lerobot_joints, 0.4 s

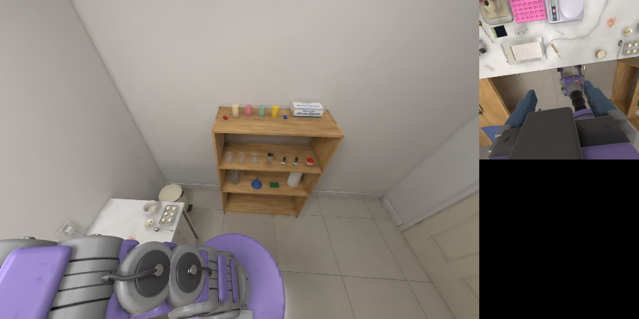R joints -9 11 -4 20 6 22 10, 554 135 538, 0 -1 -100, 0 -100 1, 94. Torso joints 329. Base. Head -89 46. Camera -25 81 1129, 1 -71 -71, -100 -2 0
{"j1.pos": -9.1, "j2.pos": 11.4, "j3.pos": -3.5, "j4.pos": 19.9, "j5.pos": 6.5, "j6.pos": 22.0, "j7.pos": 10.4, "grip.pos": 100, "t1.pos": 329.4, "forward.pos": 0.0, "left.pos": 0.0, "turn_left.pos": 0.0, "pan.pos": -88.8, "tilt.pos": 45.8}

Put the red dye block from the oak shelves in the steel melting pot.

{"j1.pos": -8.9, "j2.pos": 11.3, "j3.pos": -3.3, "j4.pos": 20.0, "j5.pos": 6.4, "j6.pos": 22.0, "j7.pos": 10.1, "grip.pos": 100, "t1.pos": 329.4, "forward.pos": 19.1, "left.pos": -92.0, "turn_left.pos": -7.4, "pan.pos": -88.8, "tilt.pos": 45.8}
